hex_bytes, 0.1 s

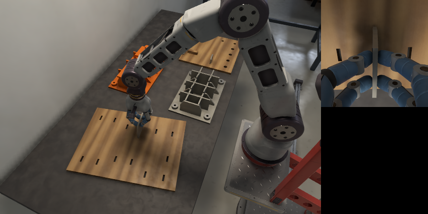R -86 764 595, 0 100 0, -98 0 19, 1, tips 18 -7 146, 18 10 146, -18 8 147, -18 -9 146. Base. Camera 840, 0 75 66, 100 0 0

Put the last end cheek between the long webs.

8007FF7F8800800800FFF800800800800800800800800800800800800800800800
